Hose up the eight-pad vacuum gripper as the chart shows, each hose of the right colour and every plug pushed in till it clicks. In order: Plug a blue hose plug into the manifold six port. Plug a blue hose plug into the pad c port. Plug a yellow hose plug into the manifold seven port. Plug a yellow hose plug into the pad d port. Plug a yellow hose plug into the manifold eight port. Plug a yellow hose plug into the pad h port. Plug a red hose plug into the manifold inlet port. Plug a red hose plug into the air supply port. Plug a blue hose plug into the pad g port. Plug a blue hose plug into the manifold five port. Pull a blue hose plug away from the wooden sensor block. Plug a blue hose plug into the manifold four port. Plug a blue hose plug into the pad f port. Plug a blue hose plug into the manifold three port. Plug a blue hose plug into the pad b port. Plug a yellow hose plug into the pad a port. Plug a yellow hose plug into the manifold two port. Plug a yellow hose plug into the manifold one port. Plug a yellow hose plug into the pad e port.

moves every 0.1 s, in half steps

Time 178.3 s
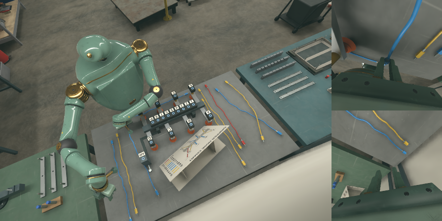C560 R396722253488591461596500471031e344687311 L394756372483594530412499453015e457703401

R526510487490464501500
R524512491490464501500
R527514494490464501500
R531516499490464501500
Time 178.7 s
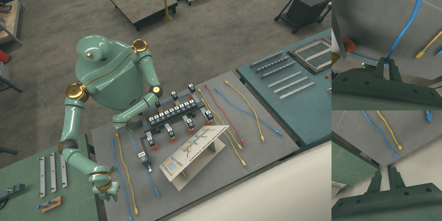C560 R402725250499588453600500497031e343691311 L394756372483594530412499453015e457703401

R534518504490464498500
R536522507489464497500
R539524513489464497500
R543526517489464497500
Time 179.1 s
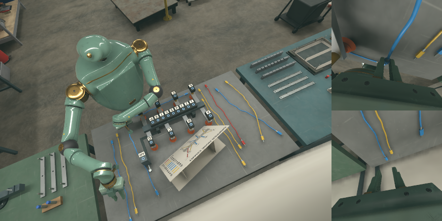C560 R409730252512585448598499521031e341695312 L394756372483594530412499453015e457703401

R546526526489466497500
R548526532490466495500
R551528538489464494500
R553530541488464492500
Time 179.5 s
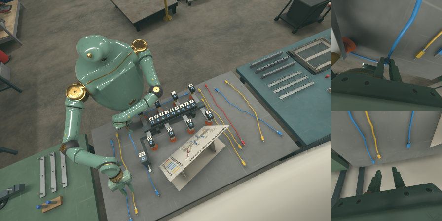C560 R422737259530579447587500549031e339700314 L394756372483594530412499453015e457703401

R556532541489466491500
R559534541490466493500
R559540541490466493500
R552544536492468491500
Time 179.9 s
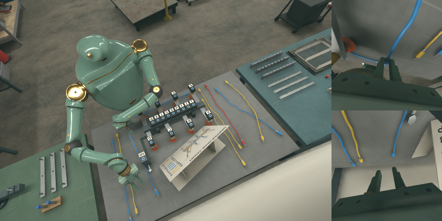C560 R433743266546574450574500567031e340705316 L394756372483594530412499453015e457703401

R546546523493474493500
R536546507495484494500
R524538497497492497500
R513528493
